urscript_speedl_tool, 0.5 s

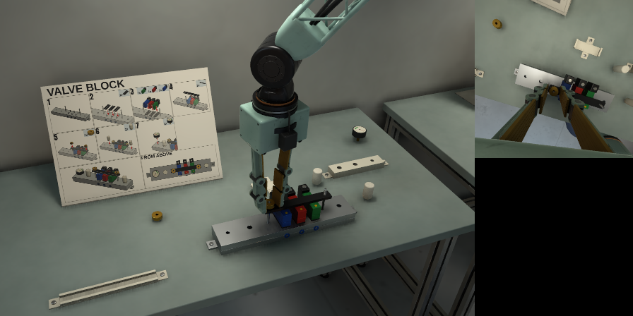R 82 717 849, 1 100 0, 86 -1 51, 33. Camera 823, 1 58 81, 100 -1 0

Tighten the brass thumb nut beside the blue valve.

speedl(in_tool([0.000, 0.000, 0.000, 0.00, 0.00, 0.00]), a=5)
rq_move(254)
